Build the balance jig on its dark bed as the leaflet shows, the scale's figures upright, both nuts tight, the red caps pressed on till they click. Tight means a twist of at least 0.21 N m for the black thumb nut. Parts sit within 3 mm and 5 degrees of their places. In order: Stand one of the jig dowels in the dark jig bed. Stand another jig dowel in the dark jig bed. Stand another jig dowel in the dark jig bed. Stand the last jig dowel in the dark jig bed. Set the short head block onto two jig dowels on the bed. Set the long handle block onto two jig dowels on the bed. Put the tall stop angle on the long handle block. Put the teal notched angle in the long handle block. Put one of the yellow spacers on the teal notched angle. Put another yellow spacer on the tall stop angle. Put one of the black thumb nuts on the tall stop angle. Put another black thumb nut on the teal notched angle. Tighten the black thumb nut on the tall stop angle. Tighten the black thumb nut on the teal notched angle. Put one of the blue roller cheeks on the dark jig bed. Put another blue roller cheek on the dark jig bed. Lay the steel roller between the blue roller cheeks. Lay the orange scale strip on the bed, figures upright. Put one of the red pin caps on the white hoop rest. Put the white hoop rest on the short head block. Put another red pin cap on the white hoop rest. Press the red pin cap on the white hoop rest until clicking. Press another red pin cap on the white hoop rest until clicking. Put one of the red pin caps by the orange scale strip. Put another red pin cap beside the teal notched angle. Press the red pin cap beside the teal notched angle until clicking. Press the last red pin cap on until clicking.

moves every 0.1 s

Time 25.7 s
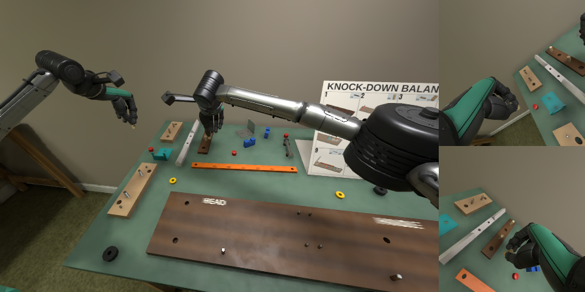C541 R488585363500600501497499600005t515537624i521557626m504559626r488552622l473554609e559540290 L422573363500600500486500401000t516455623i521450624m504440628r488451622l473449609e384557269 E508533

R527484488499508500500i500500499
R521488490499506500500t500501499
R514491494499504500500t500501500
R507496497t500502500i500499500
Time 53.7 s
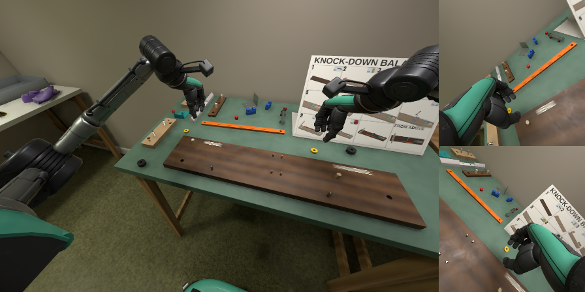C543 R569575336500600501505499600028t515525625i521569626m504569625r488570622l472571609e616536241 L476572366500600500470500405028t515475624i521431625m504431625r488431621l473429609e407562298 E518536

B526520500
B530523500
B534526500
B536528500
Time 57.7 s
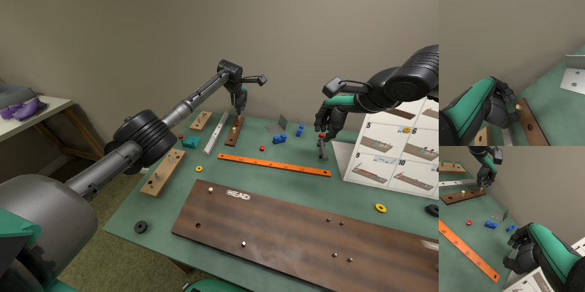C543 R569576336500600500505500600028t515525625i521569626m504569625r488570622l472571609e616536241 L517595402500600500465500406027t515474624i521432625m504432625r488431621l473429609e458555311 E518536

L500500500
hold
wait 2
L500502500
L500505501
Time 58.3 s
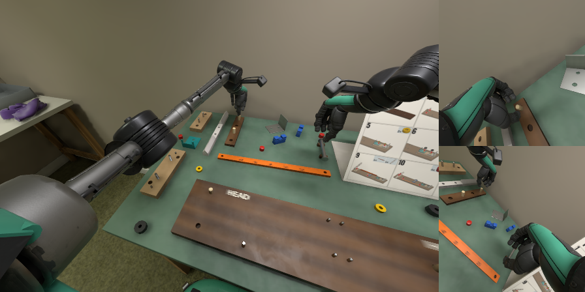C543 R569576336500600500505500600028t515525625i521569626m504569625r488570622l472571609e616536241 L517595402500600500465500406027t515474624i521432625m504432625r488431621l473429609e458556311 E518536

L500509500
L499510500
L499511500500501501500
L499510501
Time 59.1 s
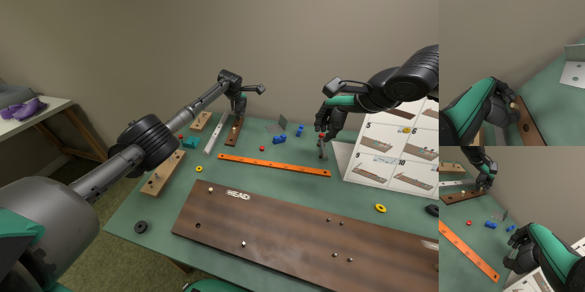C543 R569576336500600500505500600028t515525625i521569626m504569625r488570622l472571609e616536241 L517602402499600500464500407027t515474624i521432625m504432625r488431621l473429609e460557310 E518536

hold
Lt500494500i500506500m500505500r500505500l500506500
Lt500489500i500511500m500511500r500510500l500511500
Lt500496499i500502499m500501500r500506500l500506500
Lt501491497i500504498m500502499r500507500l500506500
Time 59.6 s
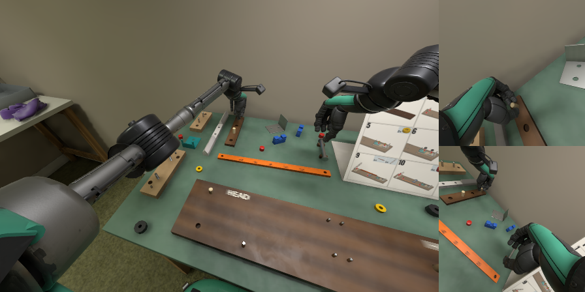C543 R569576336500600500505500600028t515525625i521569626m504569625r488570622l472571609e616536241 L517602402499600500464500407013t515467624i521439625m504438625r488439621l472438609e460557310 E518536

Lt500498500i500504500m500503500r500502500l500503500
Lt500499501i500502501m500504500r500504500
Lt500501502i500502501m500504501
Lt500499500i500501500m500501500
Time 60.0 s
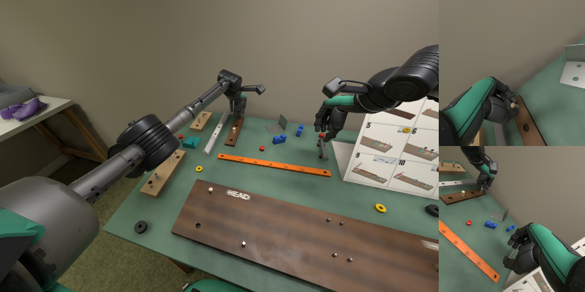C543 R569576336500600500505500600028t515525625i521569626m504569625r488570622l472571609e616536241 L517602402499600500464500407008t515465625i521442625m504442625r488443621l472441609e460557310 E518536

Lt501492497i500506498m500502499
Lt500497499i500502499m500501499
Lt500493498i500504499m500502499r500505500l500505500
Lt501489497i500505499m500504499
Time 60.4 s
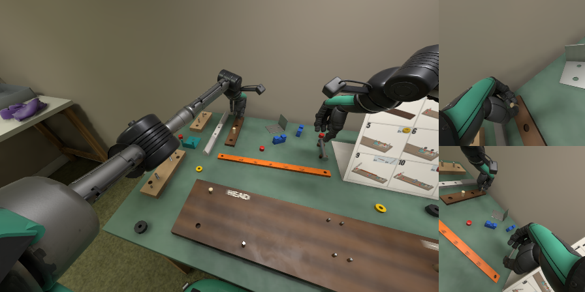C543 R569576336500600500505500600028t515525625i521569626m504569625r488570622l472571609e616536241 L517602402499600500464500407004t515462624i521444625m504442625r488445621l472443610e460557310 E518536

Lt501490497
hold
Lt500494498i499504498m500505498
Lt500496499i499503499
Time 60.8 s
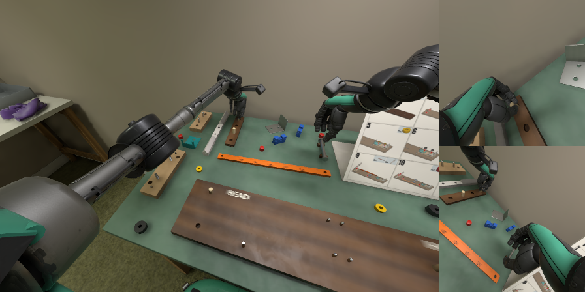C543 R569576336500600500505500600028t515525625i521569626m504569625r488570622l472571609e616536241 L517602402499600500464500407002t516460623i521445625m504442625r488448621l472446609e460557310 E518536

Lt499497499i499502499m500504499
Lt499497499
Lt499498499i500501499m501503499
L500499500t500499500m501502499
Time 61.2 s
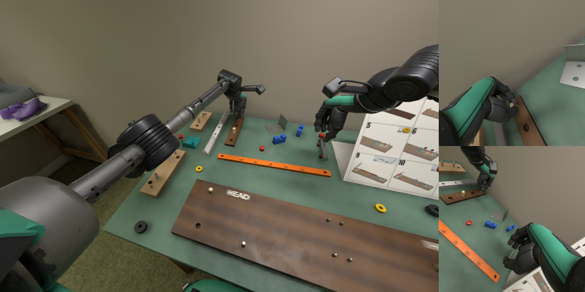C543 R569576336500600500505500600028t515525625i521569626m504569625r488570622l472571609e616536241 L517602402499600500464500407003t515461624i521445625m503442626r488448621l472446609e460557310 E518536

L500496499
L500494499m500503498
L499493500t500496499i500500501
L500493500
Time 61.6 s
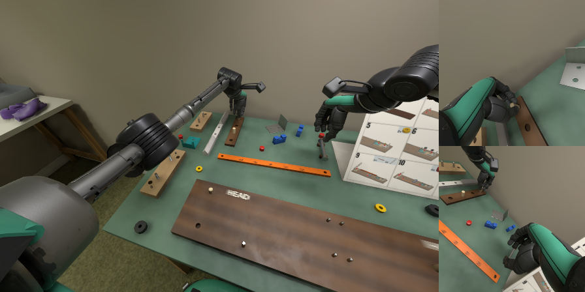C543 R569576336500600500505500600028t515525625i521569626m504569625r488570622l472571609e616536241 L517600402499600500464500407004t516462624i521444625m504443625r488448621l472446609e459557310 E518536

L500493500
L501492499
L500488499t499498499i500501499m501502499
L500486500
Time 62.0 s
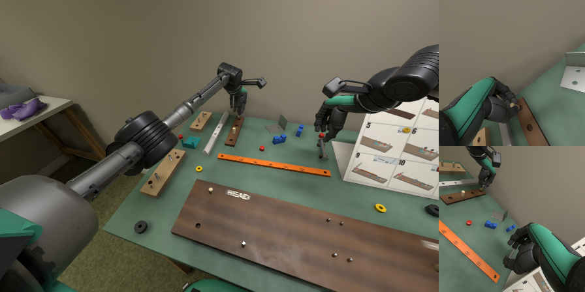C543 R569576336500600500505500600028t515525625i521569626m504569625r488570622l472571609e616536241 L517597402499600500464500407004t516462624i521444625m504443625r488448621l472446609e459556311 E518536

L500485500t499499500m501501500
L501489500t499497499m500502499
L500494500t500496499m500503499
hold
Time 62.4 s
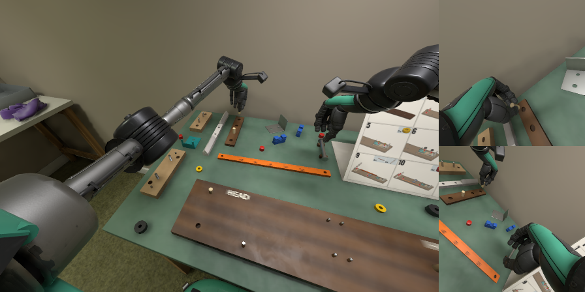C543 R569576336500600500505500600028t515525625i521569626m504569625r488570622l472571609e616536241 L517592402499600500464500407004t515463624i521444625m504442625r488448621l472446609e459554311 E518536

hold
hold
R492501506 L491496498
R483502512 L482491495e475506502
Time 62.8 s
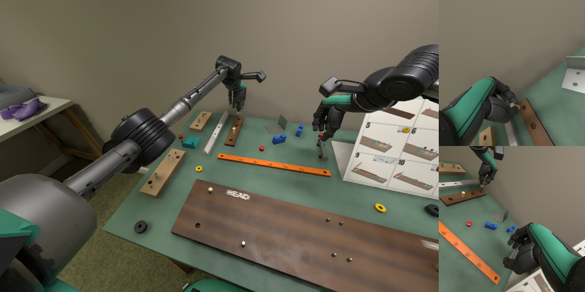C543 R566576338500600500505500600028t515525625i521569626m504569625r488570622l472571609e615536243 L515591402499600500464500407004t515462624i521444625m504443625r488448621l472446609e457555312 E518536

R473503518 L473487494e466507502
R468503522 L467485492e465507501
R466505525 L464483491t500495499i499502500e465506499
R466505525r500499500l500499500 L463482491e466503497
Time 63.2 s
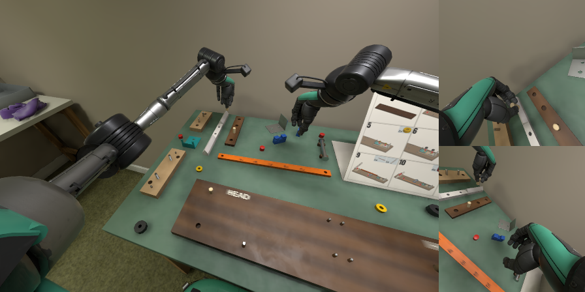C543 R554578347500600500505500600028t515525625i521569626m504569625r488570622l472571609e608536254 L501585398499600501464500407004t515462624i521444625m504443625r488448621l472446609e443558312 E518536

R465505525 L462482491
R465504525 L462483490t500497499i500501499
R464505526 L462485488t500498499m500502499
R464505527i500499500m500499500 L461488486t499499499
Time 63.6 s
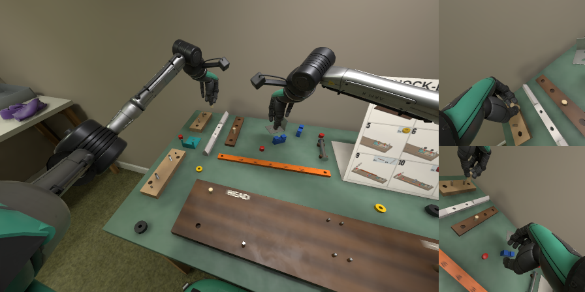C543 R539580358500600499505501600028t515525625i521569626m504569625r488569622l472571609e595537267 L486578394499600501464500407004t515463624i521444625m504443625r488448621l472446609e429559309 E518536

R464505526 L462490483499499500500i500500501
R465505525 L462493481t500496499i500501500
R465506525 L463496478499499500500t500493498i500502499m500503499
R464509525 L463498477499498499500i500503499
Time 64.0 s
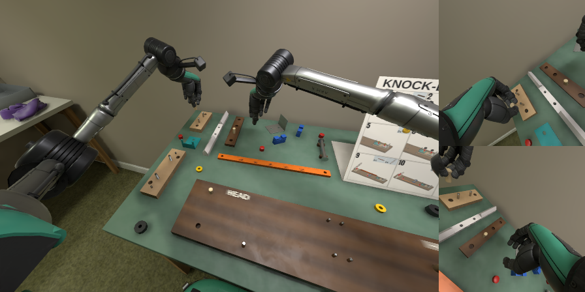C543 R524583369500600499505501600027t515525625i521568625m504568625r488569622l472571609e578537276 L470576385500600501466500406004t515462624i521444625m504443625r488448621l472446609e414561303 E518536

R464512524 L463500477t500495498r500501500l500501500
R466514523 L463500478499498500500t500496499e463495476
R472517518 L467500480
R479519513 L472499482500499500500i500502499
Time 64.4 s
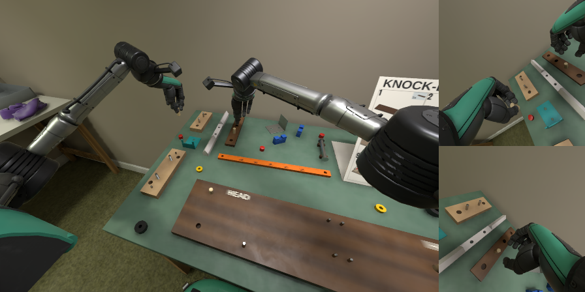C543 R510589377500600499505501600027t515525625i521568625m504568625r488569622l472571609e558540281 L456576376500600500468500405003t515462624i521444625m504443625r488449621l472447609e399559293 E518536

R490519508 L479500486t500496499i500501499
R498517503 L484500490499499500500t500497499m501502499
R501510501 L492500495t500498499
R501504500
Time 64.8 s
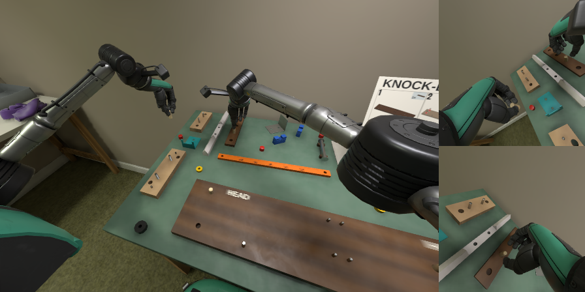C543 R509595379500600500505500600027t515525625i521568625m504568625r488569622l472571609e552543281 L450576373500600500469500405004t515463624i521444625m504443625r488449621l472447609e392557288 E518536

Lt499497499
Lt500495499m500503499
R500500500 Lt500494499i499502500
R500502500
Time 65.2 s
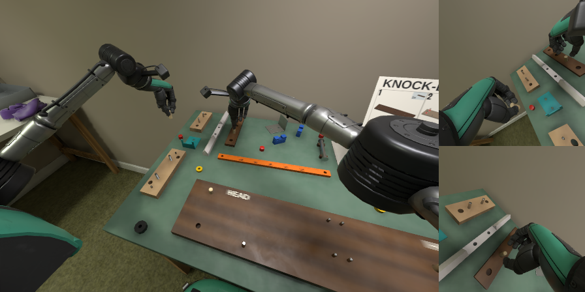C543 R509595379500600500505500600027t515525625i521568625m504568625r488569622l472571609e552543281 L450576373500600500469500405004t515462624i521444625m504443625r488449621l472447609e392557288 E518536

R500505499
R500508499 Lt500497499m500503499
R500510500 Li500501499
R499511500 Lt500498499
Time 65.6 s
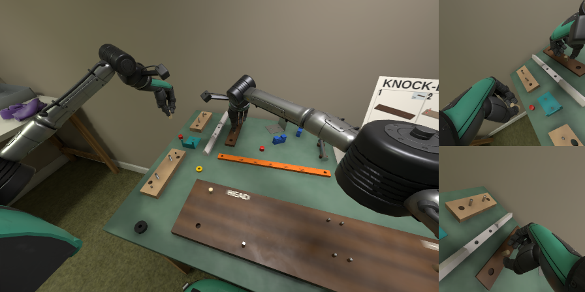C543 R509599379500600500505500600027t515525625i521568625m504568625r488569622l472571609e552544281 L450576373500600500469500405004t515462624i521444625m504443626r488449621l472447609e392557288 E518536

R499511500 Lm500502499
R500508500 Lt499499499
R500505500 Lt499498499i500501500
L500499499t499496499
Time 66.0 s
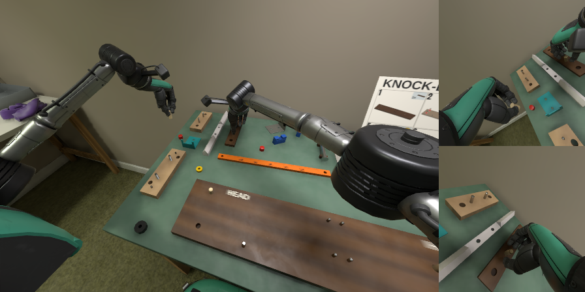C543 R508602379500600500505500600027t515525625i521568625m504568625r488569622l472571609e551546281 L450576373500600500469500405005t515463624i521444625m504443625r488449621l472447609e392557288 E518536

R500501499 Lt500495499m500502499
Li500502500m500503499
hold
Rt500504500i500497500m500497500r500497500l500497500 Lt500497499i500502499m501503499
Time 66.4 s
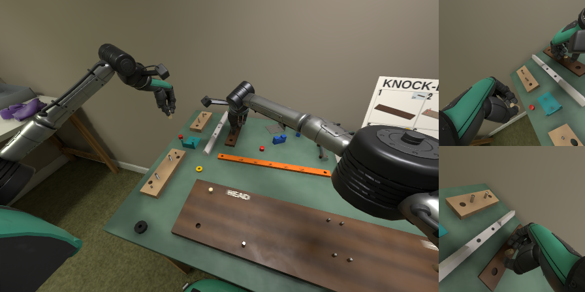C543 R508602379500600500505500600027t515525625i521568625m504568625r488569622l472571609e551546281 L450576373500600500469500405004t515462624i521444625m504443625r488449621l472447609e392557288 E518536

Rt500510500i500491500m500492500r500492500l500491500 Li500501499
Rt500503499i500497500m500499500r500493500l500493500 Lt500498500m501502499
Rt501508498i500496499m500498499r500493500l500493500 Lm500502499
Rt500504500i500496500m500496500r500497500 Lt500497499
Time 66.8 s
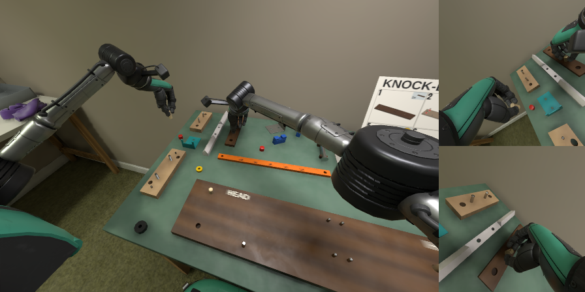C543 R508602379500600500505500600015t515533624i521562625m504564625r488560622l472562609e551546281 L450576373500600500469500405004t515463625i521444625m504443625r488449621l472447609e392557288 E518536

Rt500503500m500495500r500496500l500496500
Rt499502501i500496500m500496500 Lt499498499i500500501
Rt500502499m500499499
Rt501508497i499495498m500498499 Lt499497499i500501500
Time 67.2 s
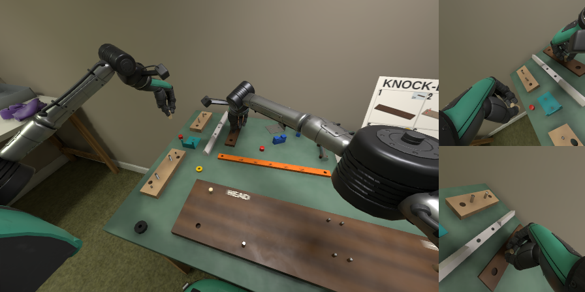C543 R508602379500600500505500600007t515536624i521557625m504559625r488557622l472559609e551546281 L450576373500600500469500405005t515463624i521443626m504443625r488449621l472447609e392557288 E518536

Rt500501500i500499500m499500500
Rt500506499i500496499m500498500r500496500l500496500 Lt500498499
Rt501510497i500494498m500496499 Lt500499500
Rt501513495i499493497
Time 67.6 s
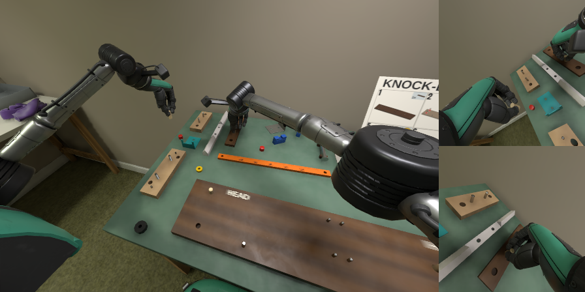C543 R508602379500600500505500600003t515539624i521555625m504559625r488555622l472556609e551546281 L450576373500600500469500405005t515463624i521444625m504443625r488449621l472447609e392557288 E518536

Rt501511496i499494498m501495498r500498500 Lt500497499
Rt500508498i499496499m501494498 Lt500496499
Rm501493497 Lt500497499
Rt499507498r500499500
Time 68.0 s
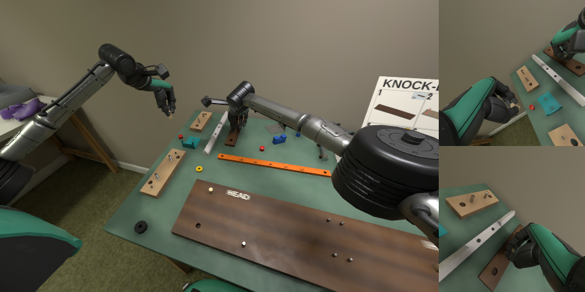C543 R508602379500600500505500600000t516541623i521553624m504559626r488553622l472555609e551546281 L450576373500600500469500405004t515463624i521444625m504443625r488449621l472447609e392557288 E518536

Rt499506498i500498499m500495498l500499500
Rt498504499i500499500
R500499500t498501499i500501500m500496498
R501497500t498500500
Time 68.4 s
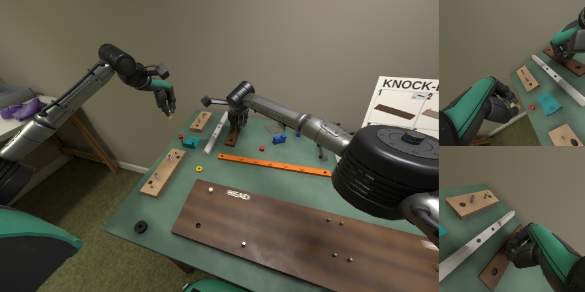C543 R508602379500600500505500600001t516541624i521553625m503560626r488552622l472554609e551546281 L450576373500600500469500405005t515463624i521444625m504443625r488449621l472447609e392557288 E518536

R501495500t498499500i500502501
R500493500m501497499
R500493500t499502499m501495498
R500493499i500498499m500497499r500499500
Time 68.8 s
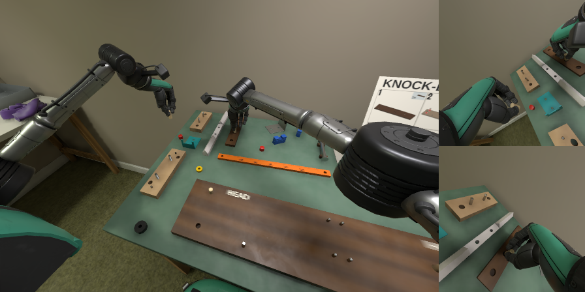C543 R509600379500600500505500600004t515538624i521555626m504558625r488552622l472554609e551545281 L450576373500600500469500405005t515463624i521444625m504443625r488449621l472447609e392557288 E518536

R500493499t499502499m500497499
R500489500
R500485500t499503500
R502480498t499503499m500497499
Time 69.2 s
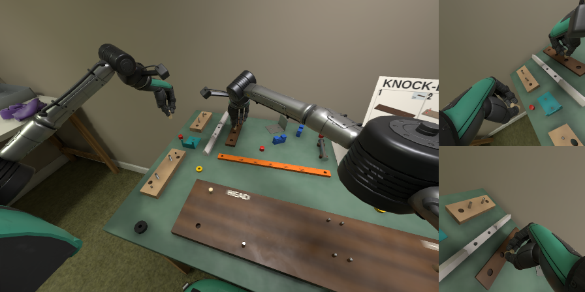C543 R509595379500600500505500600003t515537624i521554625m504558625r488551622l472554609e552543281 L450576373500600500469500405005t515463624i521444625m504443625r488449621l472447609e392557288 E518536

R505477495500501500500t499504499
R511480489500503500500
R516485483499505500500
R519489480499506500500
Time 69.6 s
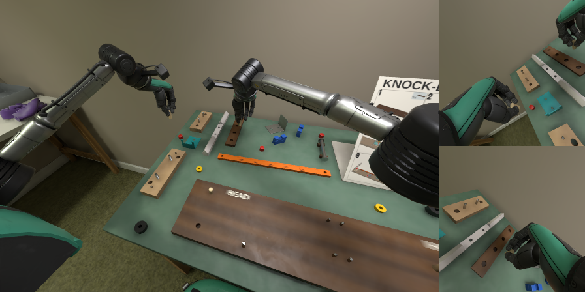C543 R514587374500600500510500599003t515538624i521554625m504558625r488551622l472554609e561539281 L450576373500600500469500405005t515463624i521444625m504443625r488449621l472447609e392557288 E518536

R519489479500505500500
R519489479500505500500t499502499
R519489479499505500500i500500501
R517490481499505500500e523498492
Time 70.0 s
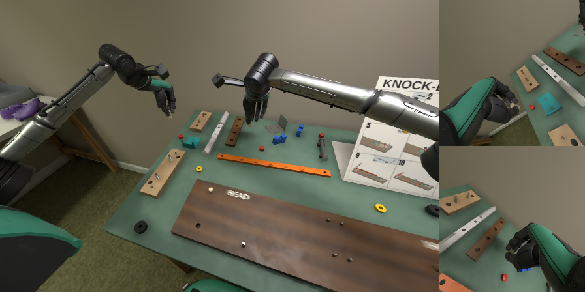C543 R521583366500600501517499599003t515538624i521554625m504558625r488551622l472554609e574536278 L450576373500600500469500405005t515463624i521444625m504443625r488449621l472447609e392557288 E518536

R515491484499504500500
R512494487499504500500i500500499
R508495490t499502500m501498499
R504498494499501500500t499501500
